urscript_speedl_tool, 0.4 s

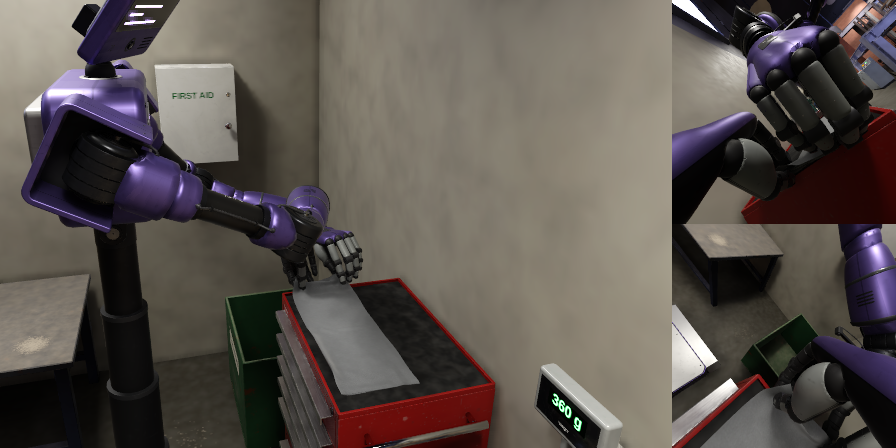R -115 953 1851, 23 95 -23, -50 32 81, 0, tips 27 74 215, 37 99 218, 7 98 219, -22 96 213, -48 99 191. L 40 957 1905, 40 73 -55, -34 67 66, 0, tips 26 -68 217, 37 -91 220, 7 -89 218, -22 -89 213, -48 -92 191. Camera 1049, 1 36 93, 100 -1 0

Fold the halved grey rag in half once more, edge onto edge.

speedl(in_tool([-0.001, -0.011, -0.037, 0.00, 0.00, 0.00]), a=5) # right
rq_move(255) # right
set_thumb([0.000, 0.000, 0.000]) # right
set_index([0.000, 0.000, 0.000]) # right
set_middle([0.000, 0.000, 0.000]) # right
set_ring([0.000, 0.000, 0.000]) # right
set_little([0.000, 0.000, 0.000]) # right
speedl(in_tool([-0.004, -0.027, -0.027, 0.00, 0.00, 0.00]), a=5) # left
rq_move(255) # left
set_thumb([0.000, 0.000, 0.000]) # left
set_index([0.000, 0.000, 0.000]) # left
set_middle([0.000, 0.000, 0.000]) # left
set_ring([0.000, 0.000, 0.000]) # left
set_little([0.000, 0.000, 0.000]) # left
